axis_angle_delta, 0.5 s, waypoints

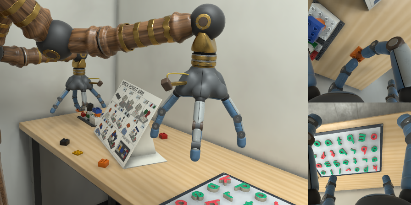R 630 27 269, 0 0 -100, 0 100 0, 195, tips 0 -110 179, 109 0 179, 0 109 179, -109 0 179. L 31 681 102, 0 -1 -100, 69 -73 1, 18, tips 0 19 163, 133 0 167, 0 -19 163, -134 0 167. Base. Camera 635 -711 540, -16 96 -25, 98 17 5

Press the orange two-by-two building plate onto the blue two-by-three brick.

right position: 0.0 0.0 0.0; thumb: 0.0 0.0 0.0; middle: 0.0 0.0 0.0
left position: 4.4 9.7 0.7; rotation: 0.51 0.29 0.81 1.1; gripper: 0.3; thumb: 0.0 -0.2 -0.2; index: 0.0 0.0 0.0; middle: 0.0 0.3 -0.2; ring: 0.0 0.0 -0.1
base: 0.0 0.0 0.0
